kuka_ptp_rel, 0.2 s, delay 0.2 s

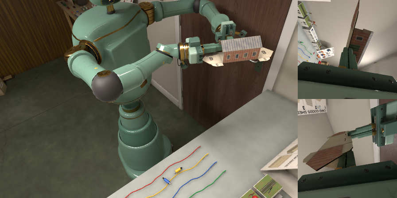R joints 104 28 -101 121 18 -67 -57, 523 36 1321, 83 56 0, -56 83 5, 1. L joints 88 53 -86 107 -18 4 13, 561 87 1297, 55 -83 -1, 1 -1 100, 1. Torso joints 435. Base. Camera 726 -659 1737, -48 56 -68, 83 55 -13

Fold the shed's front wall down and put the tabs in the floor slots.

R: PTP_REL {A1 0.00, A2 -0.12, A3 0.03, A4 -0.10, A5 0.05, A6 -0.02, A7 -0.01}
R: GRIP(0.5)
L: GRIP(0.0)
